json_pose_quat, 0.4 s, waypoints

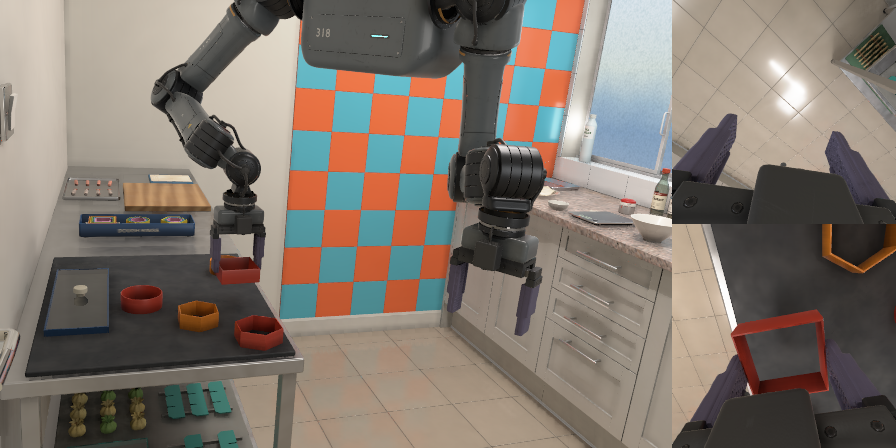R 208 -160 89, 0 1 -100, 87 -49 0, 79. L 274 421 190, 0 0 -100, 0 -100 0, 94. Base. Camera 1080 726 524, -78 -57 -26, -61 79 9
{"right": {"position": [0.208, -0.160, 0.089], "rotation": [0.001, -0.862, -0.506, -0.003], "gripper": 0.079}, "left": {"position": [0.274, 0.421, 0.190], "rotation": [0.000, 1.000, 0.000, 0.000], "gripper": 0.094}, "base": [0.000, 0.000, 0.000]}

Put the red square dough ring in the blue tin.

{"right": {"position": [0.191, -0.312, 0.107], "rotation": [0.000, -0.868, -0.497, -0.002], "gripper": 0.077}}
